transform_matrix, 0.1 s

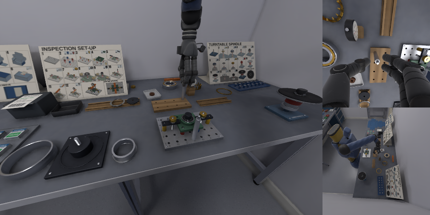R 664 -155 121, -9 0 -100, -98 -16 9, 30, tips 0 -27 176, 15 26 178, -15 26 178. Base. Head -3 34. Camera 143 -8 316, 83 -4 -56, -5 -100 0
matrix: 0.162 -0.982 -0.094 0.664 -0.987 -0.162 -0.002 -0.155 -0.013 0.093 -0.996 0.121; gripper: 0.030; thumb: 0.000 -0.027 0.176; index: 0.015 0.026 0.178; middle: -0.015 0.026 0.178
base: 0.000 0.000 0.000
head: -0.053 0.594

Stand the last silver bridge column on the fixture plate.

matrix: 0.162 -0.983 -0.088 0.663 -0.987 -0.162 0.000 -0.155 -0.014 0.087 -0.996 0.099; index: 0.015 0.025 0.178; middle: -0.015 0.025 0.178
